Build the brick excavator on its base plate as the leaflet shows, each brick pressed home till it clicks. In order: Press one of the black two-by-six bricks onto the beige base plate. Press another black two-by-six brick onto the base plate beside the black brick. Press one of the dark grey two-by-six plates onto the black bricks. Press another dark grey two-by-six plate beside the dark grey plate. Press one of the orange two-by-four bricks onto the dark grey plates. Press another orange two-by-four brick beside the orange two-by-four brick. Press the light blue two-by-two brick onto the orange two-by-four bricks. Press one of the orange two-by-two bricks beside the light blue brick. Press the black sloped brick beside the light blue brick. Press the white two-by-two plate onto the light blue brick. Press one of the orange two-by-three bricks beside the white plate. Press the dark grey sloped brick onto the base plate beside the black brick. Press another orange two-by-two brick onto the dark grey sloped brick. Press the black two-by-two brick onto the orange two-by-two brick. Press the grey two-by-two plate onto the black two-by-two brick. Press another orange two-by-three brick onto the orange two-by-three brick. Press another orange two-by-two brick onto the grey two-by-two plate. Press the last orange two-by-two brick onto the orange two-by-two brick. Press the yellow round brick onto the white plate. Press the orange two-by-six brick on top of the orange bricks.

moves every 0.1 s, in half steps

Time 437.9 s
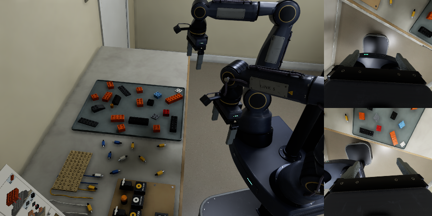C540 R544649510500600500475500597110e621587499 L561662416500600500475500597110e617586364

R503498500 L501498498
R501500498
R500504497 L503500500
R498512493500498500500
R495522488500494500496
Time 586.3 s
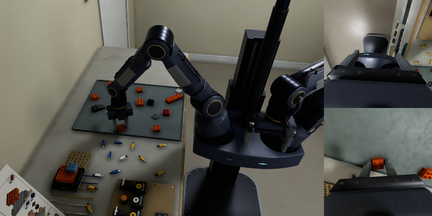C540 R463722479500600500594500533040e505601457 L593662398500600500401500513110e662586430

R502498501500500500500
hold
hold
hold
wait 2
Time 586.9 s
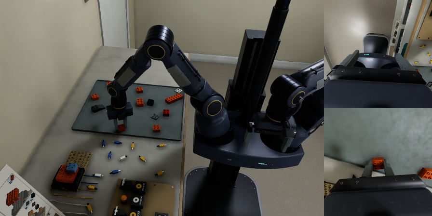C540 R463722479500600500594500533030e505601457 L593662398500600500401500513110e662586430

R502494501
R502488501
R502478501
R503468500
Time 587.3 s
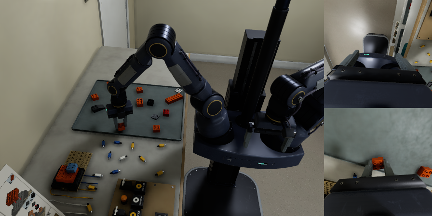C540 R463719479500600500594500533030e506600457 L593662398500600500401500513110e662586430

R498458496
R492454491500498500500
R482460475500492500500
R473470460500484500500
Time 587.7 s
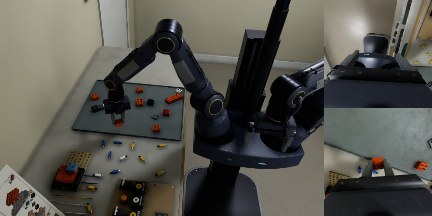C540 R461711476500600500593500536030e512596458 L593662398500600500401500513110e662586430

R470478452500476500500
R470480452500470500500
R467480449500468500500
R467480449500468500500
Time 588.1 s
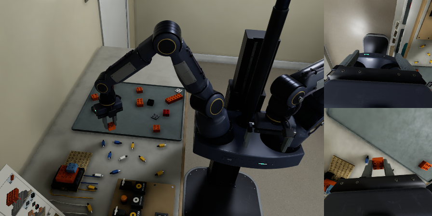C540 R453707464501600500583499556030e512596456 L593662398500600500401500513110e662586430

R465482448499468502500
R465482448499468502500
R468482450500468500500
R470482452500468500500
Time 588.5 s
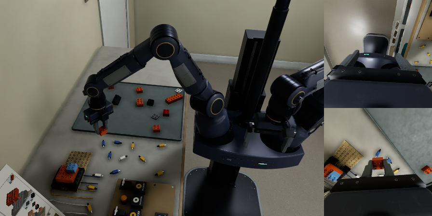C540 R445703453500600500567499574030e509598453 L593662398500600500401500513110e662586430

R469484453500468500500
R467484452499468502500
R467484449499468502500
R467484449500468500500
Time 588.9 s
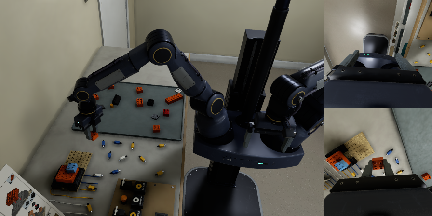C540 R438700442500600500548500588030e506601449 L593662398500600500401500513110e662586430

R467488449500468500500
R467492449500468500500
R467496449499468502500
R467498449499470502500
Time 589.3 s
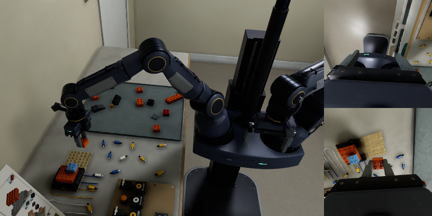C540 R431699432500600500528499596030e501606445 L593662398500600500401500513110e662586430

R467498449500474500500
R466498446500478500500
R465500448499486502500
R464502449499492502500
